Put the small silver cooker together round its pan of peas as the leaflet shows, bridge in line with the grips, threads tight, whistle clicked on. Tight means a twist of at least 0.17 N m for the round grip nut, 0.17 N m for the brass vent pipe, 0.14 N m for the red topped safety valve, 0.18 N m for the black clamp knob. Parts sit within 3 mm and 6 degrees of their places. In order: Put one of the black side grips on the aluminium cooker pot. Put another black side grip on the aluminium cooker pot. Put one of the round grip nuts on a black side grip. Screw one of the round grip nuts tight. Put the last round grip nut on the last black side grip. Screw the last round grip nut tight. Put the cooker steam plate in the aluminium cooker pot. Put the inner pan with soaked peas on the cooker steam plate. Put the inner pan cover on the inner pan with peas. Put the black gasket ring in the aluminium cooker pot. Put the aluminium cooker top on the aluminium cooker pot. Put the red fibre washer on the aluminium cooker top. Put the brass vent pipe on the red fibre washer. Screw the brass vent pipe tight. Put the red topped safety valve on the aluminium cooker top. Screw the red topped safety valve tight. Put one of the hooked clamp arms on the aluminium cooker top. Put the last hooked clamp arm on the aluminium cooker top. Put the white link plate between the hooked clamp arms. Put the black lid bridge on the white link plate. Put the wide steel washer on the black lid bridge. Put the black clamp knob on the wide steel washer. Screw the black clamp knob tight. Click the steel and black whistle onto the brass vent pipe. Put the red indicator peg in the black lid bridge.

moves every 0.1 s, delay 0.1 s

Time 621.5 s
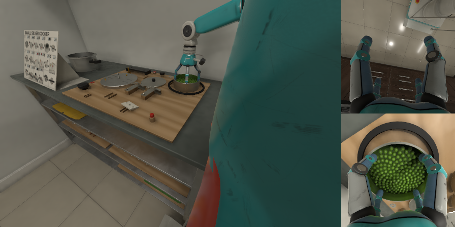C538 R522560401500600499401500514113t500437624i562500624m500563624r437500624e573482355 L416534190500600499586501551126t500573623i573500623m500427623r427500623e409466119 E440538

Ri517500494m500511496r489500496
Rt500488496m500512496
R501497500i518500493m500512495r488500496
R501496499t500487496m500513495
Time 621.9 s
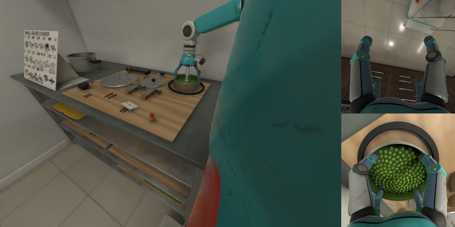C538 R522560401500600499401500514113t500437624i563500624m500563624r437500624e573482355 L416534190500600499586501551126t500573623i573500623m500427623r427500623e409466119 E440538

R500495500t500487496i519500493r487500496
R500493500t500486495i519500492m500514495
R500491500i520500492m500515495r486500495
R500490500i520500491r485500494
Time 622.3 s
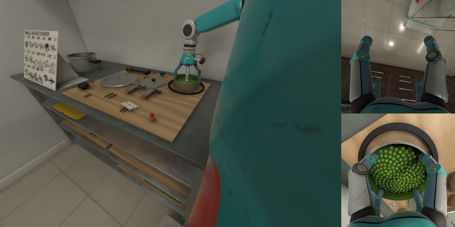C538 R522559401500600499401501514113t500437624i563500624m500563624r437500624e574482355 L416534190500600499586501551126t500573623i573500623m500427623r427500623e409466119 E440538

R499489500i521500491m500516494
R499491500m500517494r484500494
Ri522500491
Ri522500490m500518493r483500494
